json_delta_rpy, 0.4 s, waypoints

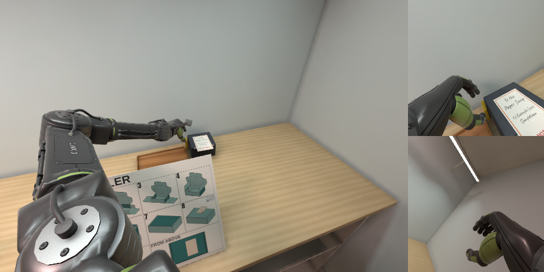R 397 -338 1238, 69 58 -43, 33 27 90, 44, tips 14 17 124, 21 77 125, 4 77 125, -12 77 122, -27 80 109. L 475 671 950, 47 5 -88, -49 -82 -31, 44, tips 15 -17 125, 24 -76 126, 6 -76 125, -10 -40 66, -21 -39 60. Base. Head 49 36. Camera 78 67 1457, 54 61 -58, 75 -66 0

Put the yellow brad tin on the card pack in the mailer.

{"right": {"position": {"x": 0.1, "y": -0.1, "z": -0.1}, "grip": 0.47, "thumb": {"thumb_x": 0.1, "thumb_y": 0.4, "thumb_z": 0.0}, "index": {"index_x": 0.0, "index_y": -0.1, "index_z": 0.0}, "middle": {"middle_x": 0.0, "middle_y": -0.4, "middle_z": 0.0}, "little": {"little_x": -0.1, "little_y": -0.5, "little_z": 0.0}}, "left": {"position": {"x": 19.4, "y": 9.4, "z": -39.8}, "rotation": {"roll": 2.6, "pitch": 0.5, "yaw": -0.6}, "thumb": {"thumb_x": 0.1, "thumb_y": 0.0, "thumb_z": 0.0}, "middle": {"middle_x": 0.0, "middle_y": -0.1, "middle_z": 0.0}, "ring": {"ring_x": -0.1, "ring_y": -0.5, "ring_z": 0.0}, "little": {"little_x": 0.2, "little_y": 0.0, "little_z": -0.3}}, "base": {"forward": 0.1, "left": 0.0, "turn_left": 0.0}}
